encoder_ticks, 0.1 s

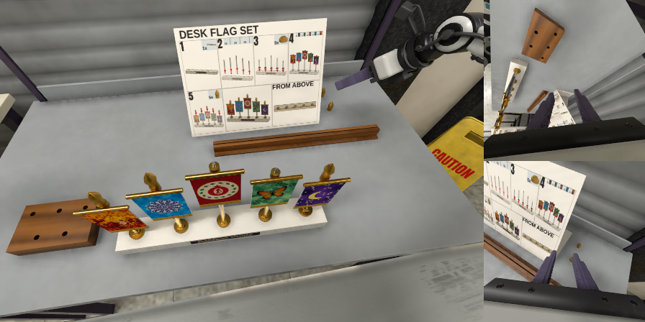R joints 98 66 -113 82 -76 36 -12, 632 -399 155, 59 24 -77, 38 -93 0, 41. L joints 84 93 -78 97 123 -68 -51, 462 411 262, 42 -53 -74, 78 62 0, 51. Torso joints 351. Base. Head -10 55. Camera 141 -12 549, 56 -10 -82, -17 -99 0
3166,2797,763,2982,1179,2458,1909,41,3008,3102,1164,3155,3447,1270,1467,51,351,0,0,2048,1936,2674

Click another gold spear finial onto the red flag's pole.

3090,2733,776,2872,1214,2404,1885,41,3009,3101,1164,3154,3447,1270,1466,51,351,0,0,2048,1936,2674
